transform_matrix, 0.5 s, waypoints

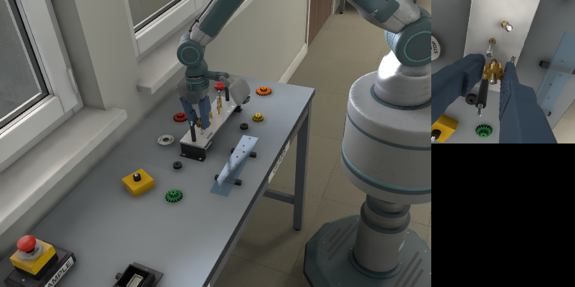R 470 375 92, -5 -2 -100, -96 -29 5, 25. Base. Camera -342 1108 858, 57 -55 -61, -73 -68 -8
matrix: 0.290 -0.956 -0.046 0.470 -0.957 -0.290 -0.018 0.375 0.004 0.050 -0.999 0.092; gripper: 0.025
base: 0.000 0.000 0.000

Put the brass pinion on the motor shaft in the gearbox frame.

matrix: 0.289 -0.956 -0.044 0.471 -0.957 -0.289 -0.018 0.374 0.005 0.047 -0.999 0.080; gripper: 0.017
